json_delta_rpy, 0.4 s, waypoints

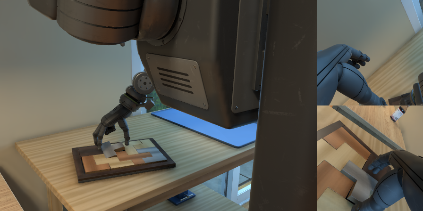R 484 3 850, 0 1 -100, 25 97 1, 68, tips 12 -1 105, 20 80 105, 6 80 105, -8 36 47, -18 35 43. L 513 -24 1144, 0 0 -100, -100 0 0, 81, tips 13 10 103, 18 -89 104, 3 -90 105, -11 -90 102, -24 -88 86. Base. Camera -269 368 1204, 79 -55 -27, -57 -82 1

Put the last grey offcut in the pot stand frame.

{"right": {"position": {"x": -0.5, "y": 0.0, "z": 13.3}, "rotation": {"roll": -0.7, "pitch": 0.0, "yaw": 0.0}, "grip": 0.93, "thumb": {"thumb_x": 0.1, "thumb_y": -3.7, "thumb_z": 0.0}, "index": {"index_x": -0.1, "index_y": 3.3, "index_z": -0.1}, "middle": {"middle_x": 0.0, "middle_y": 3.6, "middle_z": 0.0}, "ring": {"ring_x": 0.0, "ring_y": -2.0, "ring_z": 5.0}, "little": {"little_x": 0.0, "little_y": -1.0, "little_z": 5.0}}, "left": {"position": {"x": -0.2, "y": 0.2, "z": 0.1}}, "base": {"forward": 0.1, "left": 0.2, "turn_left": 0.0}}
